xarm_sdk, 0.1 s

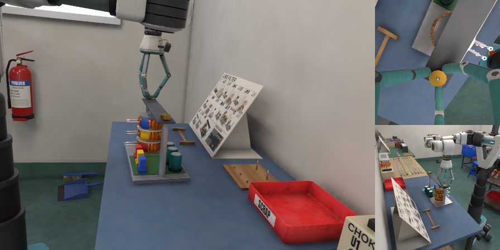R 488 -48 193, 0 0 -100, -96 29 1, 25, tips 0 -18 198, 18 5 199, -15 12 199. Base. Camera 97 -971 373, 50 82 -27, 86 -50 9
arm.set_servo_cartesian([488.0, -48.5, 192.8, 179.7, 0.0, -107.0])
arm.set_gripper_position(121)
arm.move_thumb(0.0, -18.2, 197.6)
arm.move_index(18.3, 4.6, 198.6)
arm.move_middle(-15.1, 12.3, 199.2)
base.move(0.0, 0.0, 0.0)

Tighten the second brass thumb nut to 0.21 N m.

arm.set_servo_cartesian([486.4, -48.7, 208.8, 179.7, 0.0, -107.2])
arm.set_gripper_position(145)
arm.move_thumb(0.0, -22.3, 197.6)
arm.move_index(21.3, 8.1, 198.6)
arm.move_middle(-19.1, 13.3, 199.2)
base.move(0.1, 0.0, 0.0)
